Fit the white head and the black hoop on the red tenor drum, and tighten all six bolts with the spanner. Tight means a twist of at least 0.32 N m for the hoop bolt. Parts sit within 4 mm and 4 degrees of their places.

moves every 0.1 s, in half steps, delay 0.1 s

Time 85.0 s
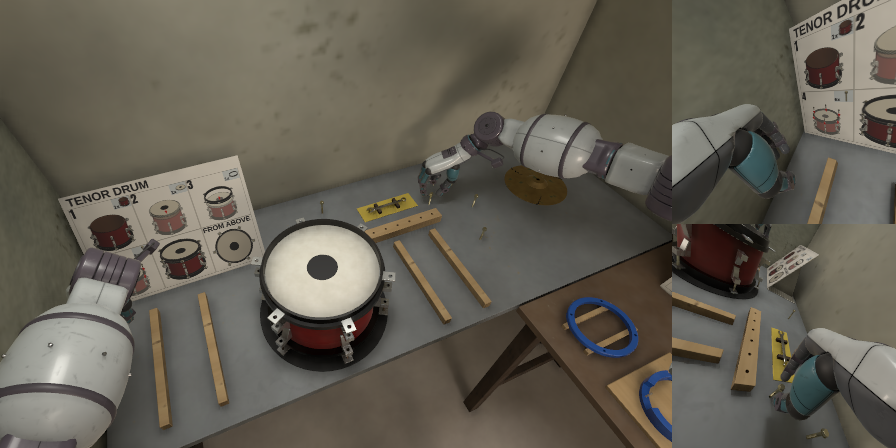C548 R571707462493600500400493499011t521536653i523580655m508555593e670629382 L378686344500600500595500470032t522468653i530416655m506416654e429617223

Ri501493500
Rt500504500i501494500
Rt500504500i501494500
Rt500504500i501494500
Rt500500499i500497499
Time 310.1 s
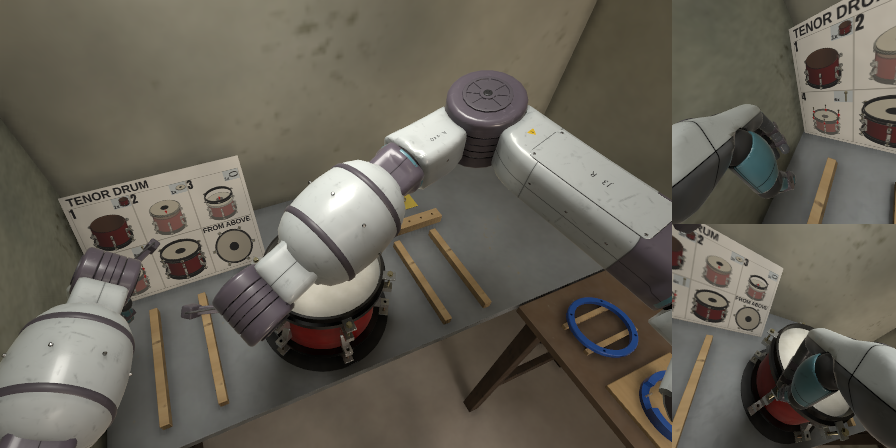C548 R466671338498600499512501599000t518548653i525563655m509554590e552585375 L378686344500600500595500470032t522468653i530416655m506416654e429617223

R501484503501412498500e563450530
R505490504500386500500t502502499i499504501e596466549
R505494504499378502500t502497499i498508501e613480555
R502496505499382502500t502494499i498512501m500500501
R498498504499388502500t502493500i498512501e605502544
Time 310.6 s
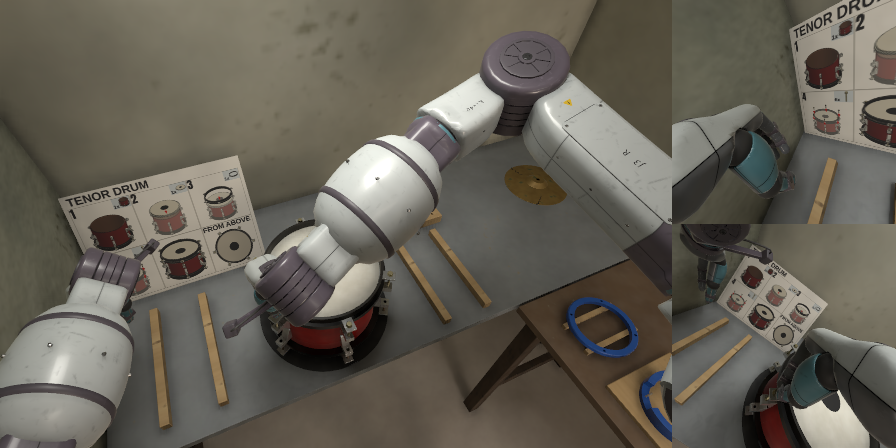C548 R465668339501600500444500583000t519547654i525564655m509554592e567574381 L378686344500600500595500470032t522468653i530416655m506416654e429617223

R498502504497402501500t501495500i499512501
R497498503497418503500i499504499
R497498501495428502500i500500499e540480508
R497498501495432502500t500504500i501493499e522462499
R497496501496440503500t500506500i501494500e510462493
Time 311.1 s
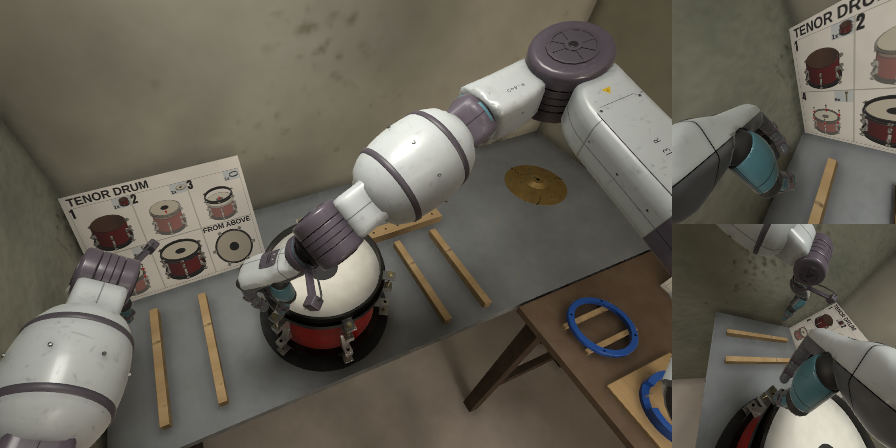C548 R465668339501600501402501520004t521541653i523576656m509554593e585573388 L378686344500600500595500470032t522468653i530416655m506416654e429617223

R497502501497448501500i501494500
R492494503497452501500t500505500i501494500
R497502501497452501500t500504500i501494500e512568521
R497500503497450501500t500504500e515610529
R497500503498444499500t500501499e506630525
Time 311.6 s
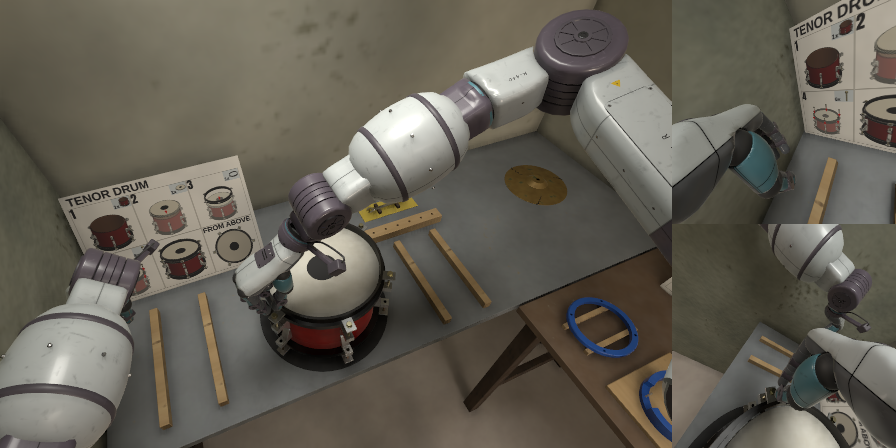C548 R464667338500600501406500465000t522548653i525567656m509554593e587573389 L378686344500600500595500470032t522468653i530416655m506416654e429617223

R496500500498438499500t501506498i501493498m500500498
R495500497498436499500t501510496i502489496m500499496
R494498495498430499500t501513496i502487495
R494500493499418497500m500500496e439552480
R494500493501406498500m500500496e415538469
